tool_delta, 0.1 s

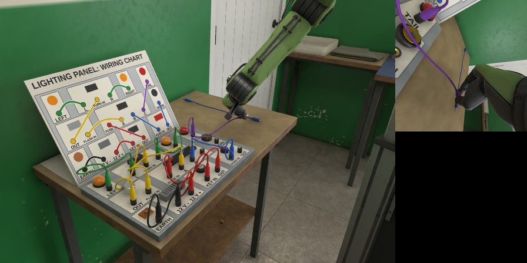R 156 445 964, 52 76 39, -57 -3 82, 0, tips 15 36 124, 16 57 125, 6 45 63, -10 43 56. Camera 1332, 0 47 88, 100 -1 0

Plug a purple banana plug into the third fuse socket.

R492500507502500502501t504526488i505474487m500499501r500500500
